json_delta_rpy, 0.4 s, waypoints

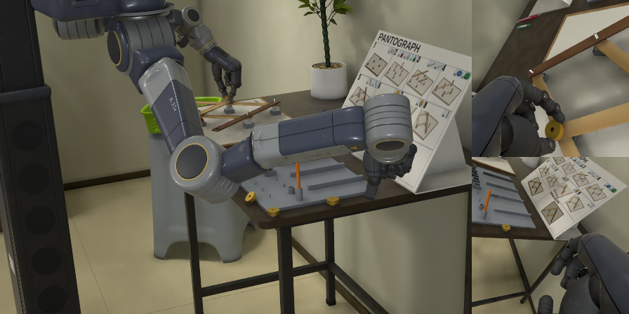R 359 -522 134, 6 30 -95, 70 67 26, 16, tips 18 25 107, 17 68 108, 6 43 74, -10 40 66, -22 39 60. L 537 428 68, 0 0 -100, -68 73 0, 1, tips 2 -36 124, 28 -59 126, 6 -44 69, -10 -41 62, -22 -41 56. Base. Camera -366 -1539 629, 40 86 -33, 90 -44 -6

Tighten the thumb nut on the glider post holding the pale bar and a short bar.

{"right": {"position": {"x": 0.3, "y": -0.6, "z": -0.5}, "grip": 0.17, "thumb": {"thumb_x": -0.1, "thumb_y": -0.1, "thumb_z": 0.0}, "index": {"index_x": 0.0, "index_y": 0.0, "index_z": -0.1}, "middle": {"middle_x": 0.0, "middle_y": 0.0, "middle_z": 0.1}, "ring": {"ring_x": -0.1, "ring_y": 0.2, "ring_z": -1.7}, "little": {"little_x": 0.1, "little_y": 1.3, "little_z": -1.3}}, "left": {"position": {"x": 0.3, "y": 0.0, "z": -0.1}, "grip": 0.13, "thumb": {"thumb_x": 6.7, "thumb_y": 9.2, "thumb_z": 0.0}, "index": {"index_x": -4.7, "index_y": -9.1, "index_z": 0.0}, "middle": {"middle_x": 0.0, "middle_y": 0.0, "middle_z": 0.1}, "little": {"little_x": -0.3, "little_y": -0.1, "little_z": -0.9}}}
